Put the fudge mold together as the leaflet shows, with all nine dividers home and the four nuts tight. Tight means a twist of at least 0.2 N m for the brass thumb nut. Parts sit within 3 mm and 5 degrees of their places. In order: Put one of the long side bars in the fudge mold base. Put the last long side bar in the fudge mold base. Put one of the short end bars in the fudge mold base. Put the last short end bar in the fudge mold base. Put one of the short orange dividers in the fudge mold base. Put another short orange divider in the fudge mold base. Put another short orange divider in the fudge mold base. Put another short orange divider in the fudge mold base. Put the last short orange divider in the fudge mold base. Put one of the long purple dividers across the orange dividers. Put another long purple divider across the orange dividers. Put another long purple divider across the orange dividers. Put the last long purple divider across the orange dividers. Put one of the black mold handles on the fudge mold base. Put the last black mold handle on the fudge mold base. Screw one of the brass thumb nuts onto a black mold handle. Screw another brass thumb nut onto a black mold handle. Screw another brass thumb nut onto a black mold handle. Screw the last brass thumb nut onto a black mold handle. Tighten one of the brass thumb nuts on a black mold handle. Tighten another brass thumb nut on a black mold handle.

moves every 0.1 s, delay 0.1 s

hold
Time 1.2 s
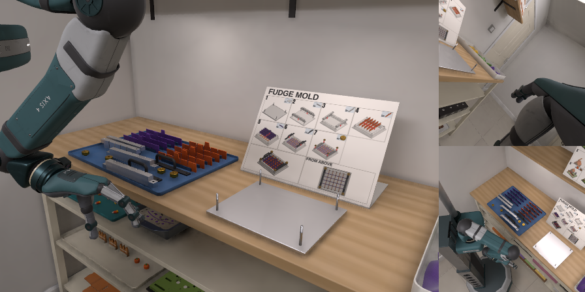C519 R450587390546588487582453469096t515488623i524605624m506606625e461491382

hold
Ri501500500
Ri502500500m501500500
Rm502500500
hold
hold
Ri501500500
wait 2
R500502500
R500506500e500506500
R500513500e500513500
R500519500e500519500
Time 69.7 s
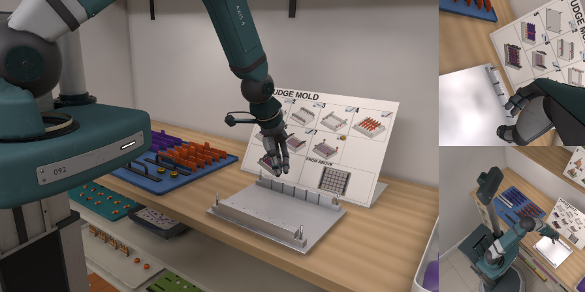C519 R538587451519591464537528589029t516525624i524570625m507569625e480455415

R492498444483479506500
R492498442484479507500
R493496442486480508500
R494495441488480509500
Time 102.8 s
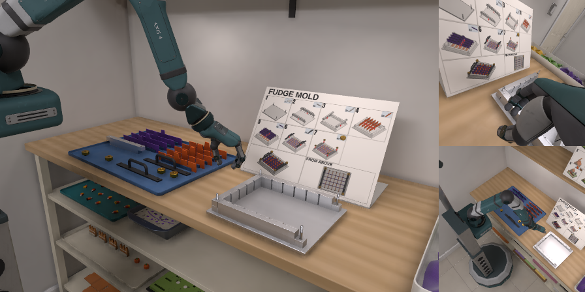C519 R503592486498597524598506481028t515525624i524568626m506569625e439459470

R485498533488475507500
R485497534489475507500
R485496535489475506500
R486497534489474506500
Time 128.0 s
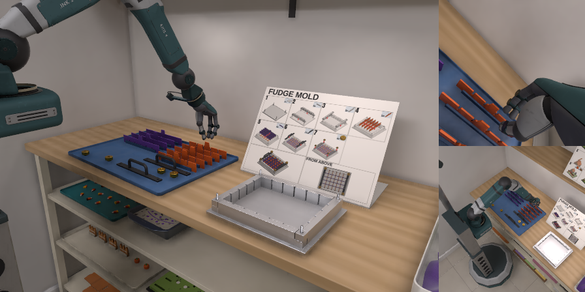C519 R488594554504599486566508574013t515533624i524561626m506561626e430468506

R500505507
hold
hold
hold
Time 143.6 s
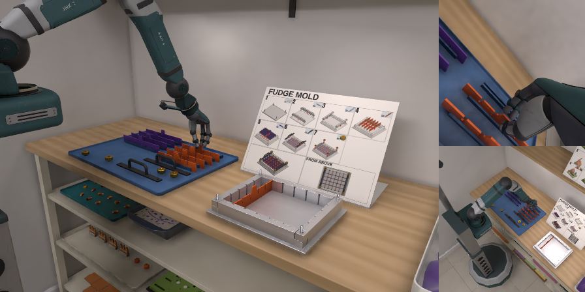C519 R482602550503599484565510575012t515533624i524561625m506560626e431470507

R500510500
Rt500505500i500495500m500494500
Rt500505500i500494500m500494499
Rt500504500i500495500
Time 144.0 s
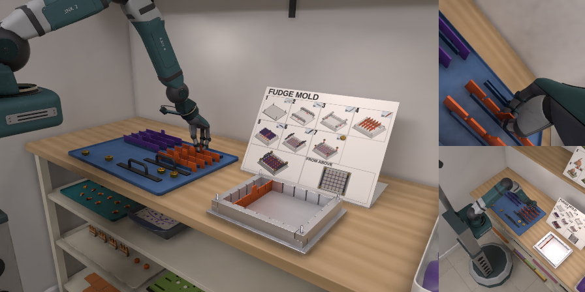C519 R482605550503599485565510575002t515538625i524555626m507554626e432472507

Rt500502499i500499499m500498499
Rt501507497i499498498m499497498
Rt502512495i499497498m499495497
Rt502513495i499495498m499494497
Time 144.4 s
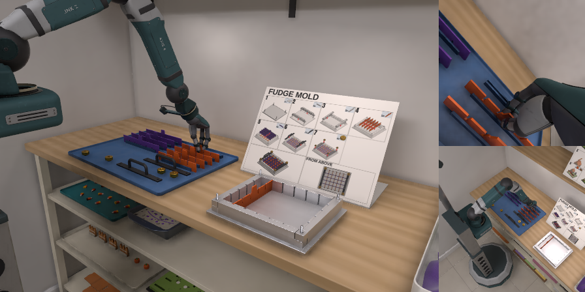C519 R482605550503599485565510575000t515539624i524554625m506553626e432472508

R500499500m500493497
R500495500t501511496
R500489500i498495498
R500483500
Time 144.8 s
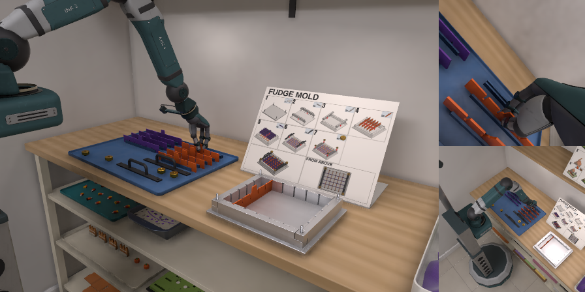C519 R482603550503599485565510576000t515540624i524554625m507553626e431471507

R501479499
R502479493501503500500
R504480484502507501500
R507478469505513501500
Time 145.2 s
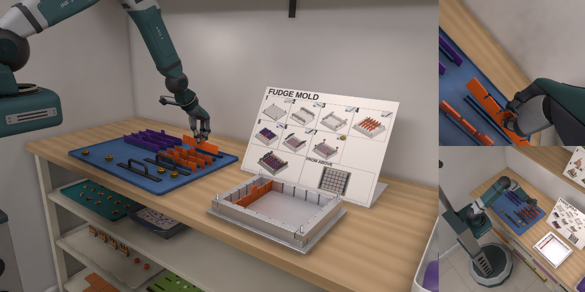C519 R483595547502599486568509573000t515540624i523554625m507553626e429464503

R509476457507519501500
R510476449509522501500
R511477447509523501500
R512477446509523501500
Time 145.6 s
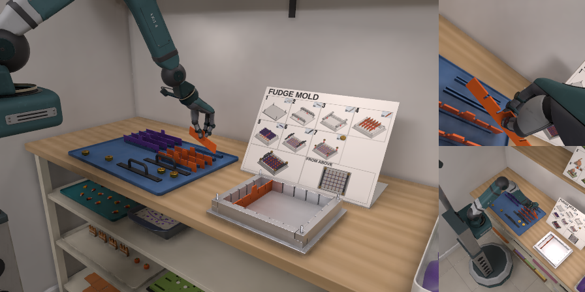C519 R486585528499600498587502550000t515540624i523554625m507553626e427454491

R512478445509524501500
R513480444509524500500
R513482443509524500500
R514485442509525499500
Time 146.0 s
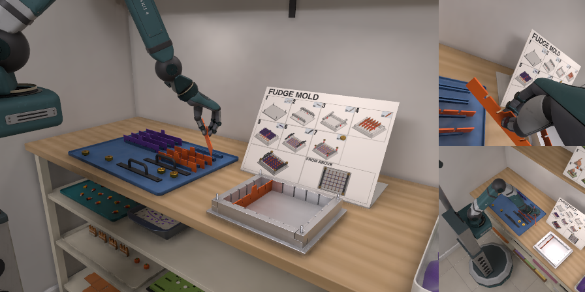C519 R491576507500599513598498517000t515540624i523554625m507553626e425447478

R516487442510525498500
R518490442510525498500
R519493442510525498500
R520498442510524497500
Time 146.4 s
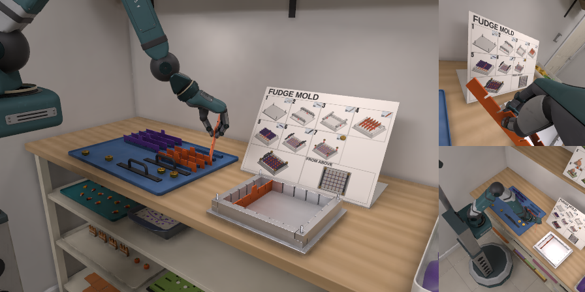C519 R498571485509596526598496480000t515540624i523554625m507553626e425445467

R522502443510523496500
R524505443510523496500
R525507444510522496500
R524507446509521496500
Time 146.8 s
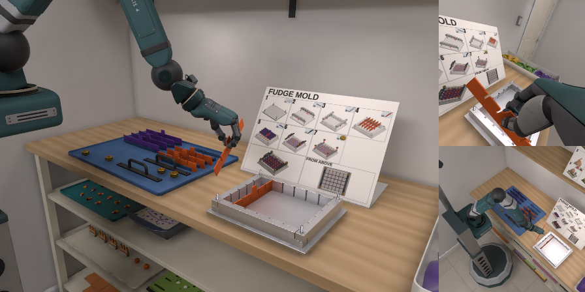C519 R508573463524591535586497449000t515540624i523554625m507553626e430449458

R521506449509519495500m498493496
R518506453508518495500
R516507458507515495500
R511509471505510497500
